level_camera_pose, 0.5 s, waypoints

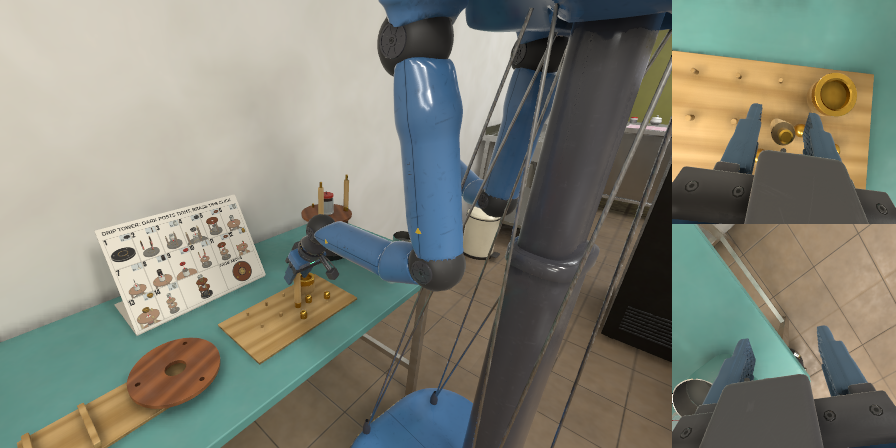R 362 496 1259, -9 97 24, 93 0 36, 65. L -110 547 852, -35 85 39, 74 0 67, 44. Base. Camera 662, 0 41 91, 100 -1 0
R591624565491597524593500536065 L473637463465585539574500567044 B500500500

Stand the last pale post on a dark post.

L472639464465585539574500567004
